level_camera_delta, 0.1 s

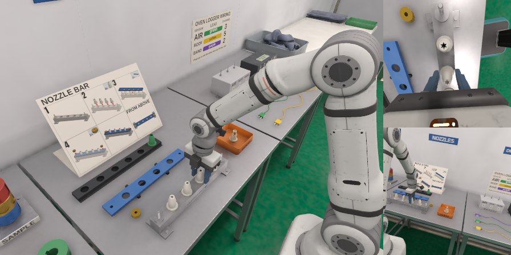R 58 651 574, 0 100 0, 78 0 -63, 40. Base. Camera 716, 3 61 79, 100 -4 0

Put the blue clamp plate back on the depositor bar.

R499479501500500501528 B500500500
